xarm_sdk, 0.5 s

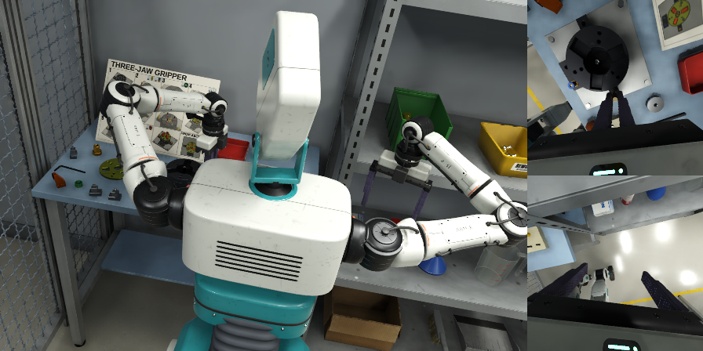R 349 -320 182, 0 0 -100, -34 -94 0, 128. L 504 225 68, 0 0 -100, 97 -23 0, 13. Base. Camera -704 -27 969, 81 5 -58, 15 -98 12
right.set_servo_cartesian([349.0, -320.1, 181.9, 179.9, 0.2, -19.7])
right.set_gripper_position(850)
left.set_servo_cartesian([503.8, 225.0, 67.8, 180.0, -0.1, 76.5])
left.set_gripper_position(83)
base.move(0.0, 0.0, 0.0)

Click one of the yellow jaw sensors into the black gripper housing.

right.set_servo_cartesian([349.2, -319.9, 181.9, 179.9, 0.2, -19.7])
left.set_servo_cartesian([504.3, 225.3, 58.3, 180.0, -0.1, 76.5])
left.set_gripper_position(0)
